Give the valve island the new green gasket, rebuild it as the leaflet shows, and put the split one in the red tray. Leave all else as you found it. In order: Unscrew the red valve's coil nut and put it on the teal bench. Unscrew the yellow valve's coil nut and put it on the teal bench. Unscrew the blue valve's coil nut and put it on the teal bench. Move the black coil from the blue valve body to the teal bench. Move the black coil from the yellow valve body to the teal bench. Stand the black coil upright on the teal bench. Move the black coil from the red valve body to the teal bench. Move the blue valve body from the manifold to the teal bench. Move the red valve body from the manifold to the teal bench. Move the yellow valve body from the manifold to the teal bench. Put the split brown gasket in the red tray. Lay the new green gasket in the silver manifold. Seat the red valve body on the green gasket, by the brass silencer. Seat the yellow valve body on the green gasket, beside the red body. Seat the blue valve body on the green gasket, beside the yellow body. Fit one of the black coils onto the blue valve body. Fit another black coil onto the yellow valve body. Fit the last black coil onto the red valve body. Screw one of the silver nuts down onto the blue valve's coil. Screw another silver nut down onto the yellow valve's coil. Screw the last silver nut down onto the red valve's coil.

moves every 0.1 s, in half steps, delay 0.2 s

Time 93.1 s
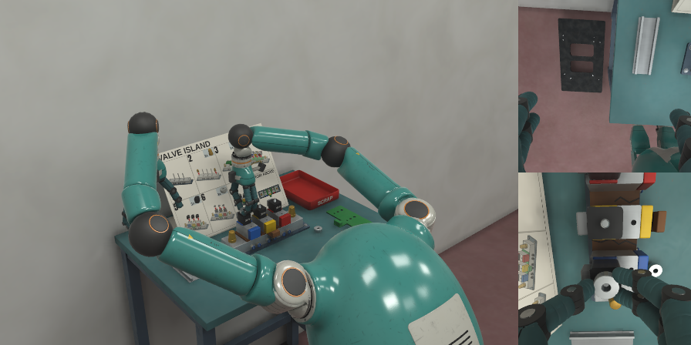C526 R482721642500600500578500437016t500483645i512516646m488516647e553682656 L428687579500600501579499561126t500575645i512426647m488426647e440664514

R500498500500458500500
hold
hold
R500498500500500500500
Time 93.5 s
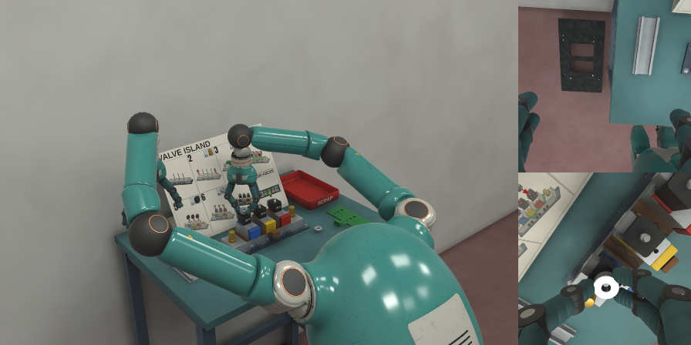C526 R482721642500600500598500482016t500483645i512516646m488516647e553683656 L428687579500600501579499561126t500575645i512426647m488426647e440664514

hold
R500498500500502500500t500508497i500494498m500495498
R500498500500508500500t500499500i500499500m500499500e506494500
R500498500500528500500t500498500i500501500m500501500e504490498
R500500500500558500500t500498500i500503500m500502500
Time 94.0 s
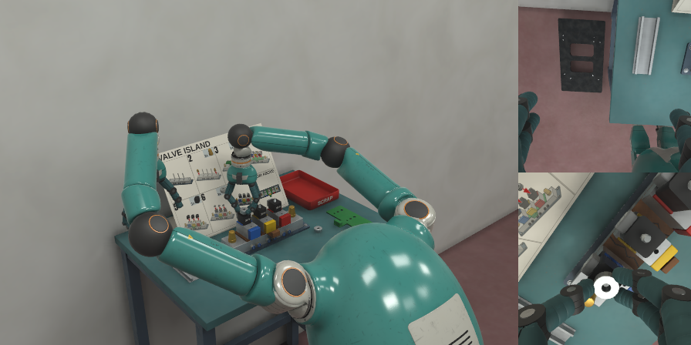C526 R482721642500600500598500481017t500482646i512516647m488517647e552683656 L428687579500600501579499561126t500575645i512426647m488426647e440664514

R500500500500584500500t500497500i500504500m500503500
R501500498500600500500t500497500i500504500m500504500e504486498
R501500498498608499500
R502500501498610499500
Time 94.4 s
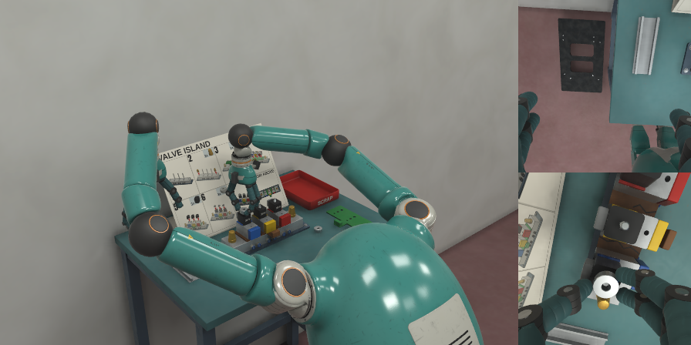C526 R482721642500600500578500437024t500479646i512519647m488519647e553681656 L428687579500600501579499561126t500575645i512426647m488426647e440664514

R500502503500612497500e504488495
R500500500501612498500
R500500500500610500500e507480495
R501500498500610500500
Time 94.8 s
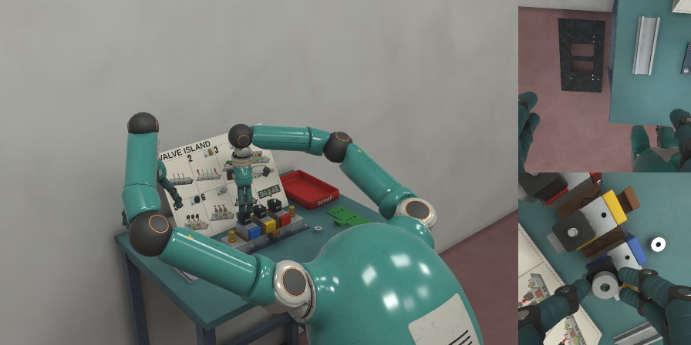C526 R483721642500600500496500400028t500477646i512521647m488522647e554678655 L428687579500600501579499561126t500575645i512426647m488426647e440664514

R500500500500612500500
R500502500498612499500
R500500500498612499500e504482493
R500500500500612500500
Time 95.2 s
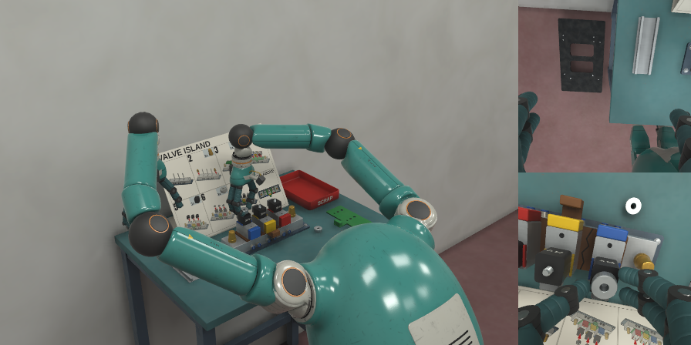C526 R483721642500600500431500428028t500477646i512521647m488522647e555675654 L428687579500600501579499561126t500575645i512426647m488426647e440664514

R500500500500610500500
R500500500500610500500e504484493
R500500500500612500500
R501500498500612500500e503478490
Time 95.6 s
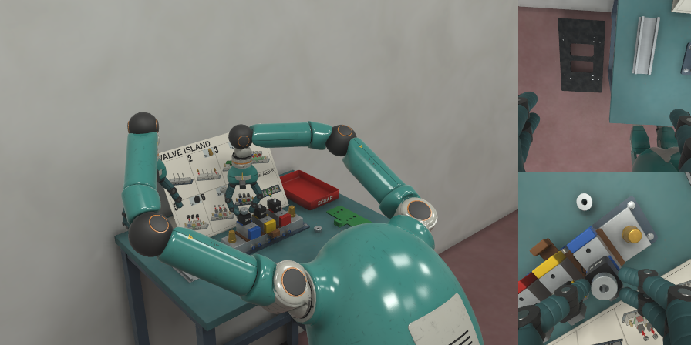C526 R483721642500600500401500513028t500477646i512521647m488522647e556671652 L428687579500600501579499561126t500575645i512426647m488426647e440664514

R503500500498612499500
R500500500498610499500e502478486
R500502500500610500500
R500500500501610498500
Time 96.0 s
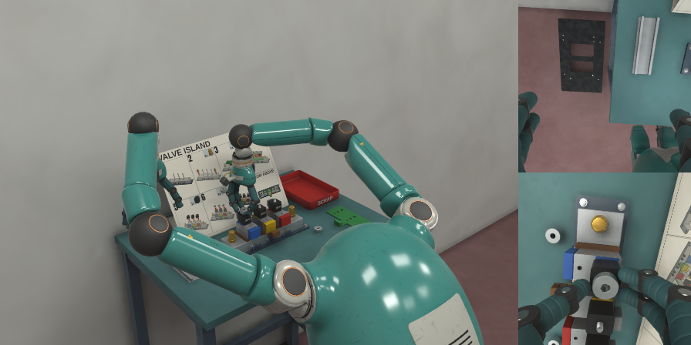C526 R483721642500600500435500576028t500477646i512521647m488522647e557668651 L428687579500600501579499561126t500575645i512426647m488426647e440664514

R500500500500612500500
R500500500500612500500
R500500500500612500500
R500500500500610500500
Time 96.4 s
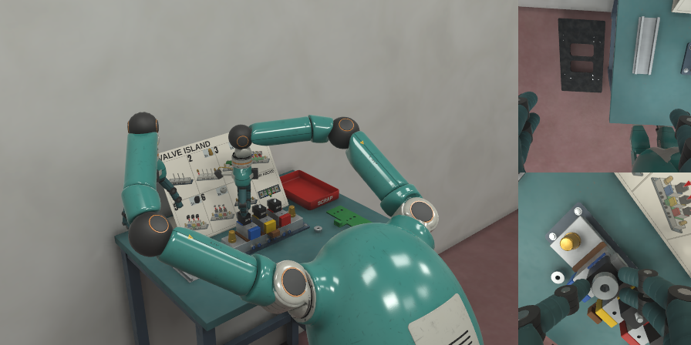C526 R483721642500600500513500599028t500477646i512521647m488522647e557664648 L428687579500600501579499561126t500575645i512426647m488426647e440664514

R501500498500586500500
R500500500500542497500
R500500500
R500502500500500500500
